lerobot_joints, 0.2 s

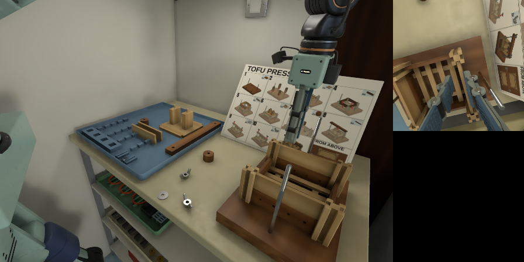R joints -1 55 -27 62 23 68 45, 656 -133 162, 0 0 -100, 93 36 0, 23. Torso joints 405. Base. Camera 232 -384 382, 45 77 -46, 87 -49 2
{"j1.pos": -1.2, "j2.pos": 54.7, "j3.pos": -26.6, "j4.pos": 61.8, "j5.pos": 23.3, "j6.pos": 68.1, "j7.pos": 45.0, "grip.pos": 17, "t1.pos": 404.9, "forward.pos": 0.0, "left.pos": 0.0, "turn_left.pos": 0.0}

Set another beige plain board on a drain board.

{"j1.pos": -7.7, "j2.pos": 48.7, "j3.pos": -27.6, "j4.pos": 73.1, "j5.pos": 23.0, "j6.pos": 63.4, "j7.pos": 46.9, "grip.pos": 14, "t1.pos": 404.6, "forward.pos": -0.1, "left.pos": -0.2, "turn_left.pos": 0.0}
